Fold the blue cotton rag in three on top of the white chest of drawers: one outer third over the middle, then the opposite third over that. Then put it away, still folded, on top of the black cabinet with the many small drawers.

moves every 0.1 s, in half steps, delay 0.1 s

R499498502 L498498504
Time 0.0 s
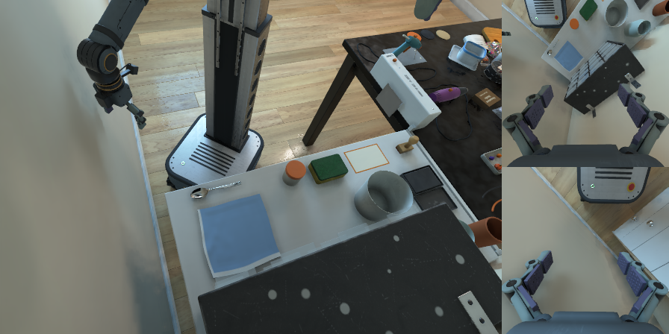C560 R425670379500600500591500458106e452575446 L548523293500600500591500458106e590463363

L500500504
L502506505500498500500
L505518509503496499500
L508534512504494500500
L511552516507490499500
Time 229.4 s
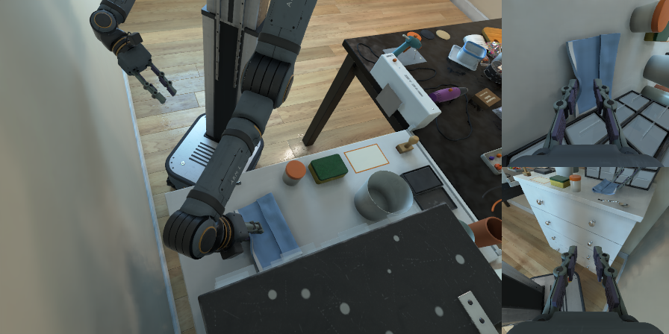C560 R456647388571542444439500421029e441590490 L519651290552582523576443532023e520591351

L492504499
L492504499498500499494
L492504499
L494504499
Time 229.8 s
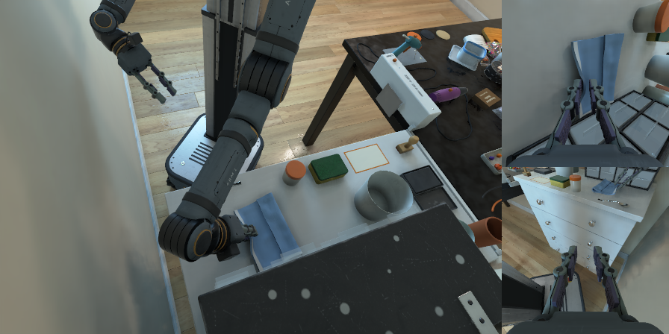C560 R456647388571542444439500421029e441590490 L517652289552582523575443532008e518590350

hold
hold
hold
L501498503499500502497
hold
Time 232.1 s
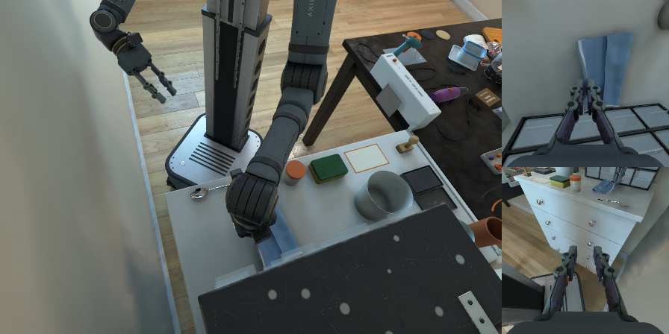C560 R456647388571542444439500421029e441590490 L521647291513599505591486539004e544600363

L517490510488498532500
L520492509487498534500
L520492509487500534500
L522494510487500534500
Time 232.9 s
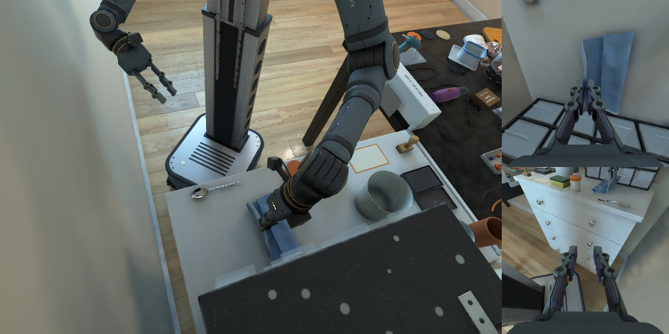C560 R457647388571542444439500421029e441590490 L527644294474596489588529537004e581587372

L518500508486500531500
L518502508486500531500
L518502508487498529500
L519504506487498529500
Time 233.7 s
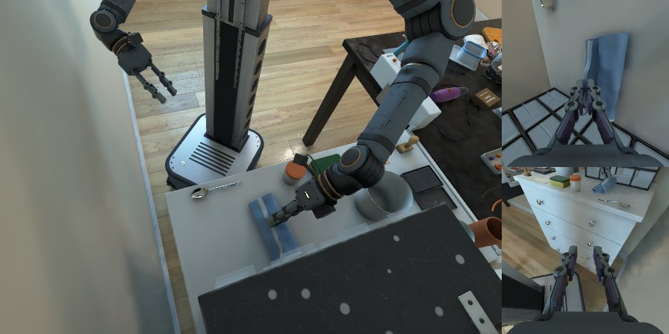C560 R457647388571542444439500421029e441590490 L533646297441577475571564530004e600563374

L527516512491500520500
L529518513492500518500
L522514510
hold
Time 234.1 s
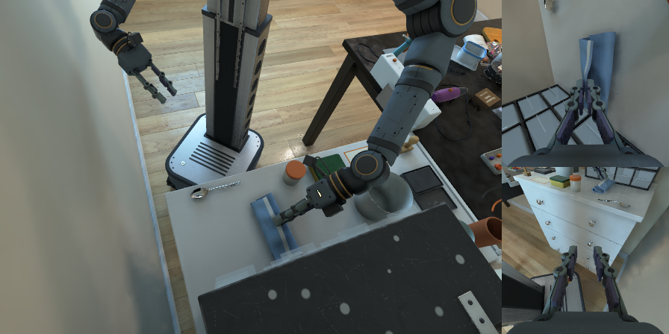C560 R457647388571542444439500421029e441590490 L538649298432568471562574527004e600564377

hold
hold
hold
hold
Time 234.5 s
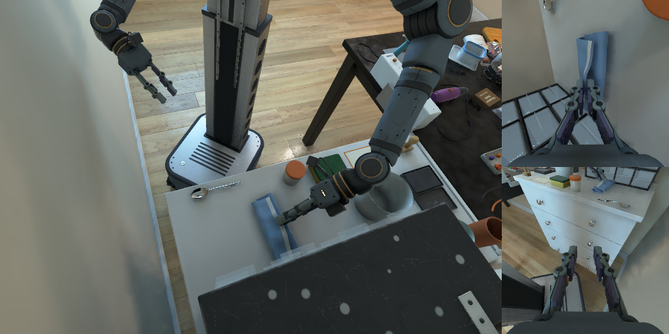C560 R457647388571542444439500421029e441590490 L540650299431566471560575526004e600565378

L498498504
L497498503
hold
hold
hold
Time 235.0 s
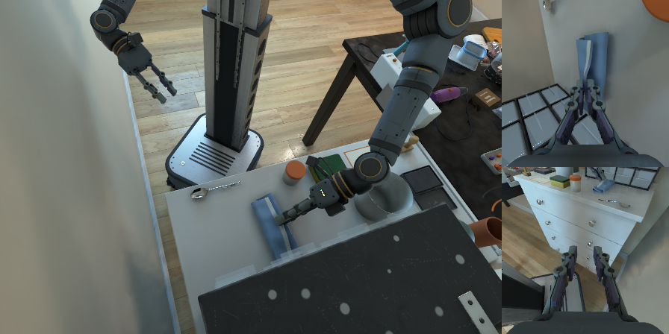C560 R457647388571542444439500421029e441590490 L539650299431566471561575526004e600565378

L501498503
L505498504
L508498506
L510498507
L510498507
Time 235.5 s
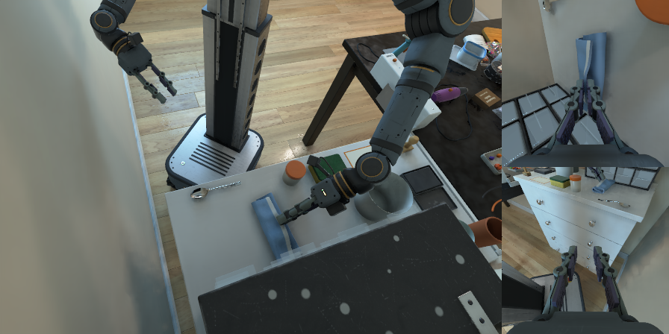C560 R457647388571542444439500421029e441590490 L541650300431566471561575526004e601563378

L508498506
hold
L501498503
hold
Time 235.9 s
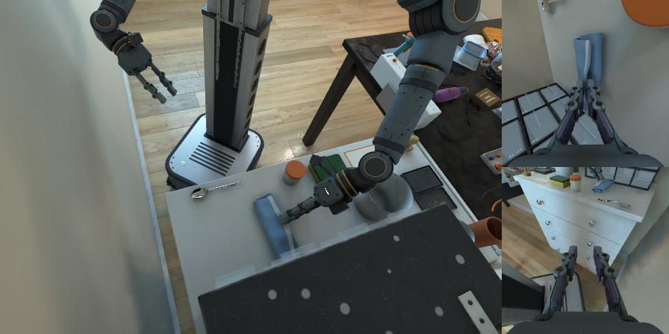C560 R457647388571542444439500421029e441590490 L542650300431566471561575526004e601562378

hold
L496494500500500500517
L494492499
L492490499
L496490500
L499490502
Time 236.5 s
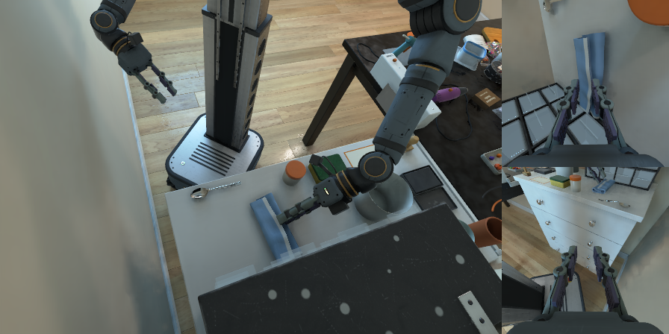C560 R457647388571542444439500421029e441590490 L541649300431566471560575526020e601561377

L505492504
L508492506
L512492508
L512492508
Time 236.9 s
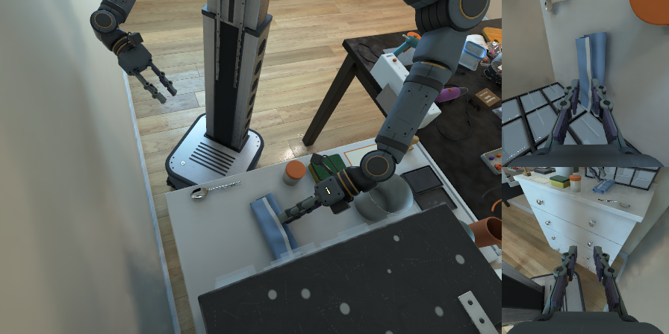C560 R457647388571542444439500421029e441590490 L542648300431566471561575526021e602558376

L512492508
hold
hold
hold
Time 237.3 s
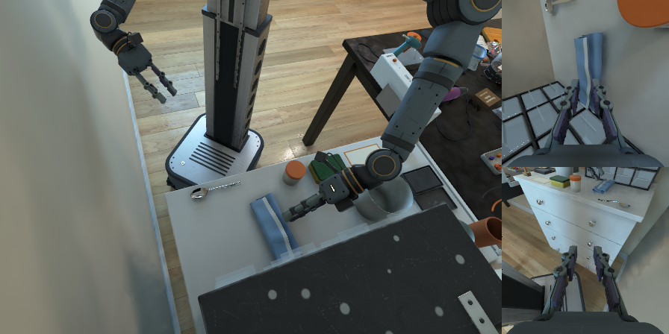C560 R457647388571542444439500421029e441590490 L544647301431566471561575526021e603553373

hold
R499496502
R499490502e500492500 Le497516516
R499480502e500482500 L499500502e493528530
R499472502e500470500 Le487538538
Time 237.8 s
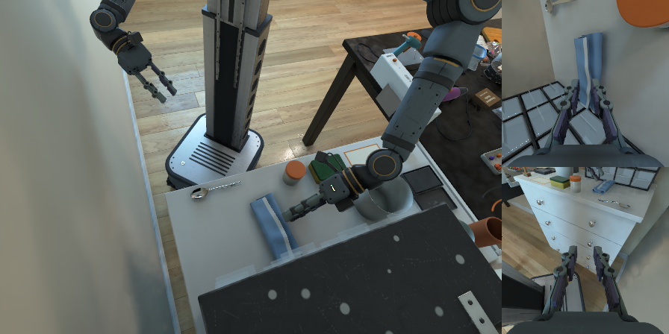C560 R457646388571542444439500421029e441589490 L544647301431566471560575526021e603553373

R499464502e500464500 Le479534537
R499458502e500458500 Le475528532
R497456501e500456500 L499498502e471522526
R497458501e500458500 Le471514520
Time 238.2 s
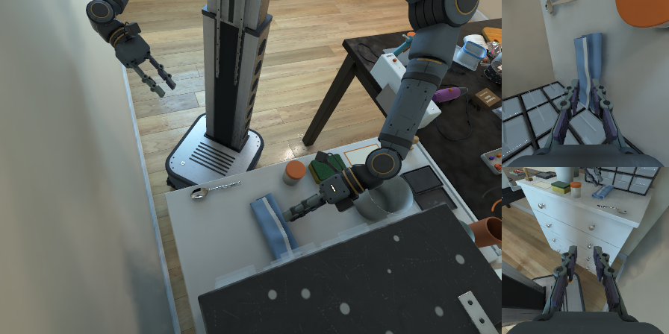C560 R457639388571542444439500421029e441583490 L544647301430566471560576526021e600560380

R499462502e500462500 Le474508515
R499468502e500468500 L499496502e478504510
R499476502
L499496502
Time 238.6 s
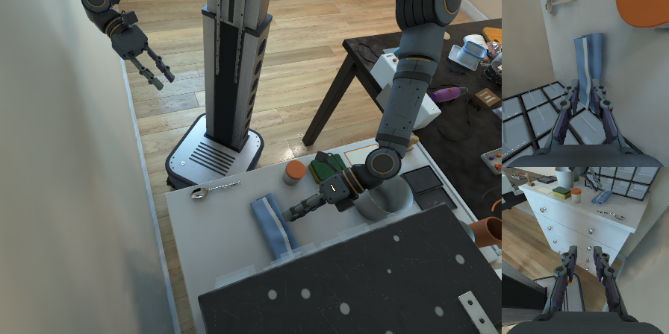C560 R457633388571542444439500421029e441576490 L544647301430566471560576526021e595562383

hold
hold
hold
L495494502502500495500
L490490502506500487500
